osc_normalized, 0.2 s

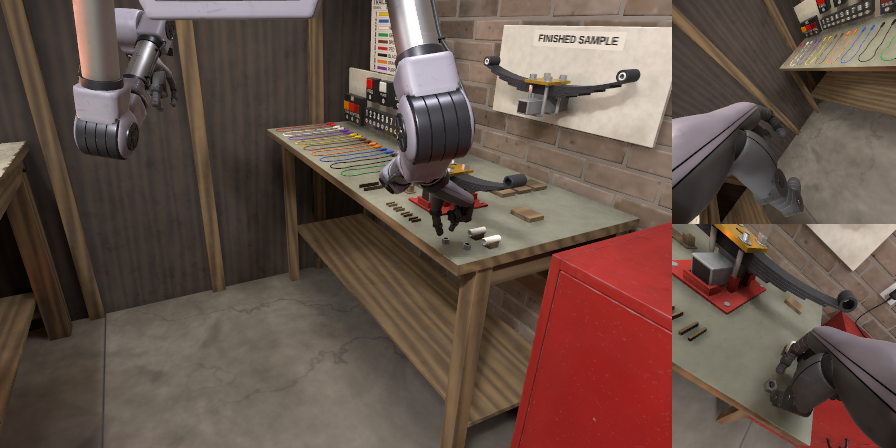R 194 -409 899, -1 0 -100, 41 -91 0, 12, tips 15 27 124, 22 66 125, 5 43 74, -11 40 66, -27 37 59. L 441 300 1143, 0 0 -100, -100 1 0, 38, tips 15 -10 115, 24 -82 117, 5 -43 74, -11 -40 66, -27 -38 59. Base. Camera -770 -140 1353, 91 -1 -41, -1 -100 -1

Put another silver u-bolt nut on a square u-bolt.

[-0.002, -0.002, -0.006, 0.000, 0.000, 0.000, 0.75, 0.000, 0.000, 0.000, 0.000, 0.000, 0.000, 0.000, 0.000, 0.000, 0.000, 0.000, 0.000, 0.000, 0.000, 0.000, 0.000, 0.000, 0.000, 0.000, 0.000, 0.000, 0.22, 0.000, 0.000, 0.000, 0.000, 0.000, 0.000, 0.000, 0.000, 0.000, 0.000, 0.000, 0.000, 0.000, 0.000, 0.000, 0.000, 0.000, 0.000]
